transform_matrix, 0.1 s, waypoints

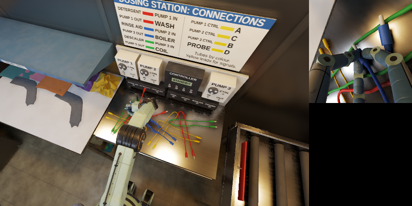R 573 248 916, -8 74 -67, 7 -67 -74, 8, tips 0 -10 145, 12 4 146, -13 3 145. Base. Camera 199 -141 1909, 44 20 -88, 38 -93 -2
matrix: 0.994 0.068 -0.081 0.573 0.106 -0.666 0.738 0.248 -0.004 -0.743 -0.669 0.916; gripper: 0.008; thumb: 0.000 -0.010 0.145; index: 0.012 0.004 0.146; middle: -0.013 0.003 0.145
base: 0.000 0.000 0.000

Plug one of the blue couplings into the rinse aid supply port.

matrix: 0.995 0.067 -0.073 0.574 0.099 -0.666 0.739 0.249 0.001 -0.743 -0.670 0.918; gripper: 0.000; thumb: 0.000 -0.001 0.141; index: -0.003 -0.002 0.137; middle: 0.002 -0.002 0.138
